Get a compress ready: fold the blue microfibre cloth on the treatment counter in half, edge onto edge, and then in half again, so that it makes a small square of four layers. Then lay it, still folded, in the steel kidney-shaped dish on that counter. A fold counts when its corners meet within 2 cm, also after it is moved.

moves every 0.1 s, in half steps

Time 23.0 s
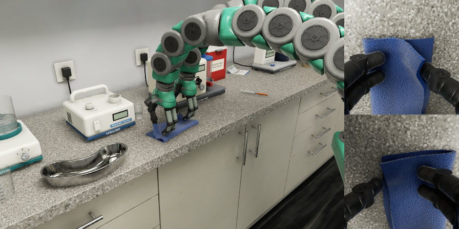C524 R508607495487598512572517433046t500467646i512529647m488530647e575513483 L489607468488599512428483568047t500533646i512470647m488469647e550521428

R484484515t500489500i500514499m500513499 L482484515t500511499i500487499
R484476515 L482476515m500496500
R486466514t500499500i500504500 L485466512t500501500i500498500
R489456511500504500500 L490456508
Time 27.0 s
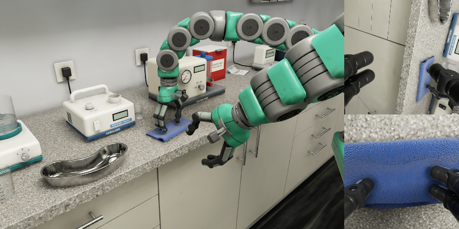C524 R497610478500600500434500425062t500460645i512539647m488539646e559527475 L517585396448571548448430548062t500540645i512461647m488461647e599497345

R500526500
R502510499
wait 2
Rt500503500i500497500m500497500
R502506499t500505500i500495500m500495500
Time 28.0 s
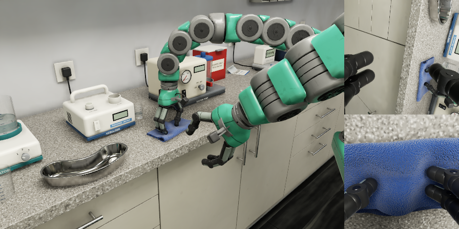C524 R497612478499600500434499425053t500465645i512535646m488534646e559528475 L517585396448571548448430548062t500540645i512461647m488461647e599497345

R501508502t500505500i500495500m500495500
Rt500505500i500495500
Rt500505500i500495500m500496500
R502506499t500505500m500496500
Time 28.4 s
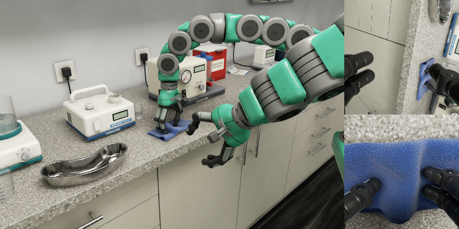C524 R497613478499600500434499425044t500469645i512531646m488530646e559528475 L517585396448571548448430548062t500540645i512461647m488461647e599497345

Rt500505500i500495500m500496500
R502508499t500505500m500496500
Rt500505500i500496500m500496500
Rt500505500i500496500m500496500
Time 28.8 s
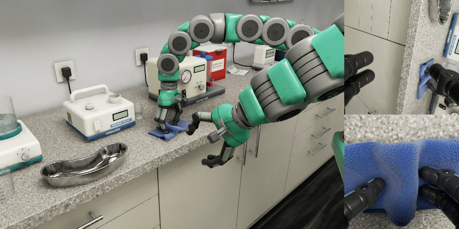C524 R497613478499600500434499425036t500474645i512527646m488527646e559528475 L517585396448571548448430548062t500540645i512461647m488461647e599497345

Rt500505500i500496500
Rt500505500i500496500m500496500
Rt500505500i500496500
Rt500504500i500496500m500496500
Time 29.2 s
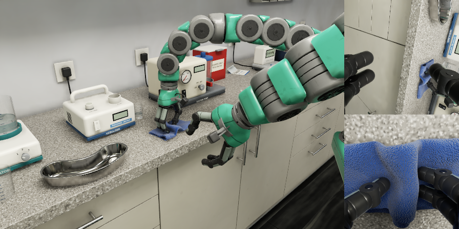C524 R497613478499600500434499425027t500479645i512524646m488523646e559528475 L517585396448571548448430548062t500540645i512461647m488461647e599497345

Rt500504501i500496501m500497501
Rt500504501i500496501m500497501
Rt500505500i500496500m500496500
Rt500506500i500495500m500495500
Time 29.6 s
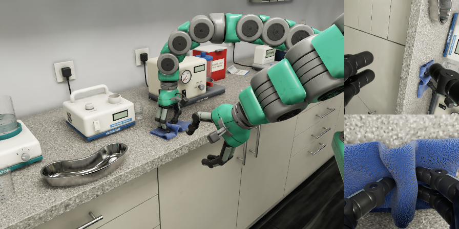C524 R497612478499600500434499425019t500484646i512520647m488520646e559528475 L517585396448571548448430548062t500540645i512461647m488461647e599497345

Rt500506500i500495500m500495500
Rt500505500
Rt500506500i500495500m500496500
Rt500501499i500495500m500495500
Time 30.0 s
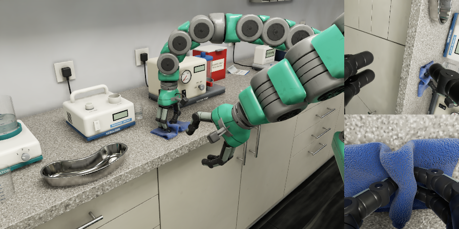C524 R497612478499600500434499425010t500489646i512516647m488516647e559528475 L517585396448571548448430548062t500540645i512461647m488461647e599497345

Ri500495500
R503508501t500500499i500494500m500495500
R503506501i500494500m500495500
Rt500501500i500494500m500495500
R503508501i500499500m500494500
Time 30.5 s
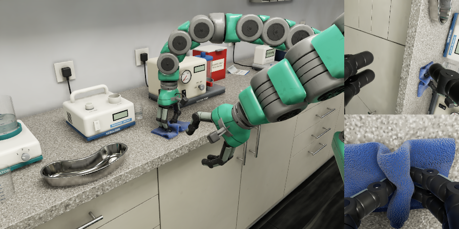C524 R497612478499600500434499425009t500487646i512512647m488512647e559528475 L517585396448571548448430548062t500540645i512461647m488461647e599497345

Ri500500499m500493499
Ri500497499m500498499
Rt500510496i500491497m500492497
Rt500518491i500484494m500486493
Rt500524487i500480491m500481491
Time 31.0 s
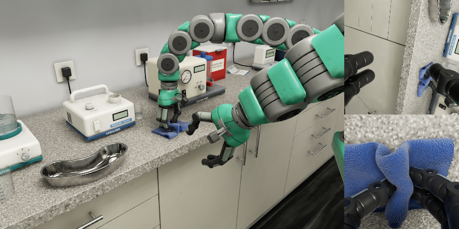C524 R497612478499600500434499425006t500488645i512510646m488511647e559528475 L517585396448571548448430548062t500540645i512461647m488461647e599497345

hold
hold
hold
R503482501498498501500
R503458501496498501500
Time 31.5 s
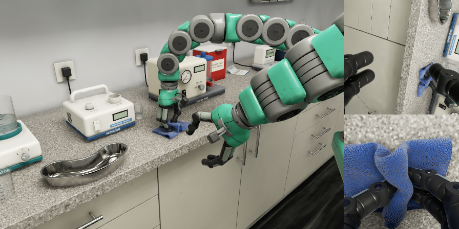C524 R497611478499600500434499425004t500489645i512509646m488510646e559527475 L517585396448571548448430548062t500540645i512461647m488461647e599497345

R503442497494500502500
R502442493493500505500
R499446487485500512500
R501454485477500519500
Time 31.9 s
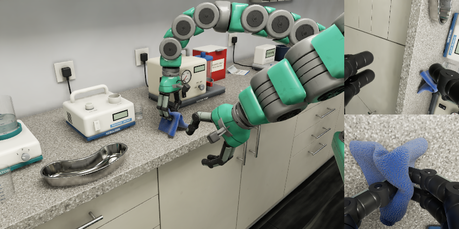C524 R497600477494600493435491425004t500489645i512509646m488510646e563520477 L517585396448571548448430548062t500540645i512461647m488461647e599497345

R503460480473500523500
R505468479471500524500
R513482489471500524500
R519500504471500524500
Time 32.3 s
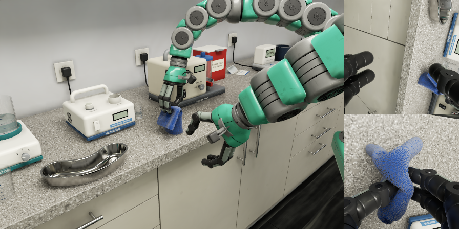C524 R498594473478594474438466429003t500489644i512510646m488510646e575512488 L517585396448571548448430548062t500540645i512461647m488461647e599497345

R529516521476500520500t500521489
R537534535482500515500
R537534539
R533534536
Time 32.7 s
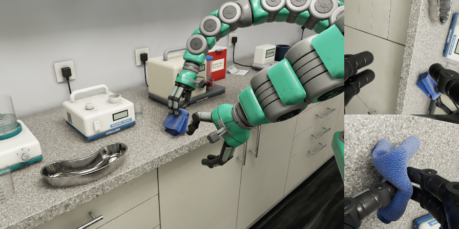C524 R504599478467587462443450435003t500490644i512510646m488510646e586514504 L517585396448571548448429548062t500540645i512461647m488461647e599497344

R533532535
R533526535
R530524533
R529524530
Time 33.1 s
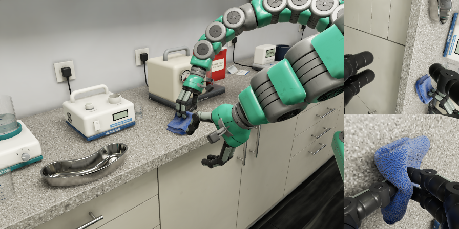C524 R511605485468587462443450435003t500490644i512510646m488510646e590515511 L517585396448571548448430548062t500540645i512461647m488461647e599497345

R527524530500500500500
R523520527
R515512518
hold
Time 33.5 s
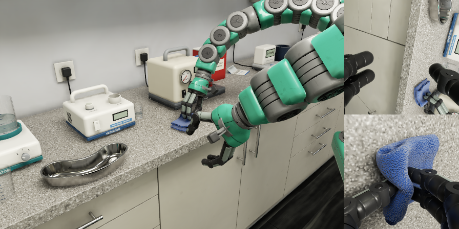C524 R516609490467587462443450435003t500490644i512510646m488510646e594517516 L517585396448571548448430548062t500540645i512461647m488461647e599497345

R502502499
hold
hold
hold
R490478491
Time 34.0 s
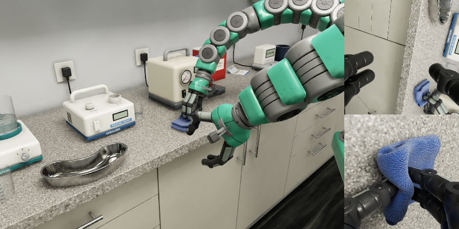C524 R516609490468587462443450435003t500490644i512510646m488510646e594517516 L517585396448571548448430548062t500540645i512461647m488461647e599497345

R481456477
R473444470
R466442468
R459444460494504502500
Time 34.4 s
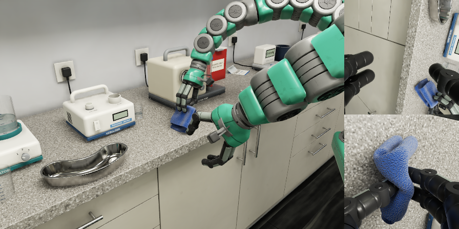C524 R510597484468587462443450435003t500490644i512510646m488510646e591512510 L517585396448571548448430548062t500540645i512461647m488461647e599496345

R454450447491508504500
R441454437488512507500
R431460428485514510500
R427466423483514511500
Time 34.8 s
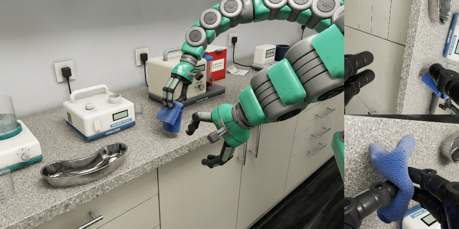C524 R497588470461581457440442445003t500490644i512510646m488510646e586511501 L517585396448571548448430548062t500540645i512461647m488461647e599496345

R427468423481516512500
R428474419481516512500
R428482419482516509500
R425488417484514508500
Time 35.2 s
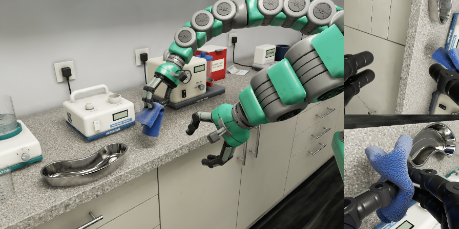C524 R481582453451573452439432459003t500490644i512510646m488510647e578515491 L517585396448571548448430548062t500540645i512461647m488461647e599496345

R423492418488512509500
R423504418490510508500
R423508418492508507500
R423514418491508505500
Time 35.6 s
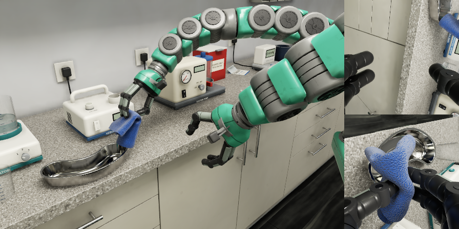C524 R466583436446568451439428467003t500490644i512510646m488510647e567523476 L517585396448571548448430548062t500540645i512461647m488461647e599496345

R421514419491510505500
R425518424491510505500
R429514427492508507500
R433514432492508507500
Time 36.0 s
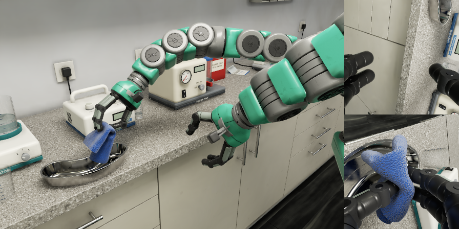C524 R450585420441564450440425474003t500490644i512510646m488510647e556537460 L517585396448571548448430548062t500540645i512461647m488461647e599496345

R439516436493506505500e454578453
R446512444493506505500e456572470
R460510462493506505500e464564484
R473508474e474554493
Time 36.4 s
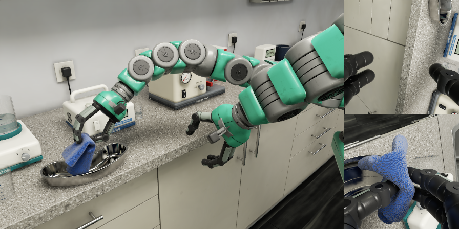C524 R441587409438561450441422479003t500491644i512510646m488511647e546553452 L517585396448571548448430548062t500540645i512461647m488461647e599496345

R478506483e477544507
R484506487497502503500e480534516
Re492518512
hold
